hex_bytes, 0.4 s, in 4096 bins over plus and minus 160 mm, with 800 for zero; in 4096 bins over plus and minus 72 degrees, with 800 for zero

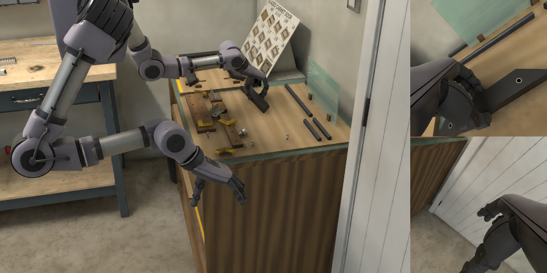R 0 750 955, 1 100 -10, 97 2 23, 96, tips 15 -12 123, 26 105 124, 5 106 125, -16 106 122, -40 102 103. L 173 811 1694, 0 100 0, -95 0 -31, 36, tips 15 -20 124, 23 -72 125, 5 -71 125, -11 -40 66, -27 -38 60. Base. Camera 843, -2 51 86, 100 4 0

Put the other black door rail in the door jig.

800800800800800800000800800800800800800800800800800800800800800800800800800800800800D448127387D07F38627EE8008587E68018007F38028007F3800800800
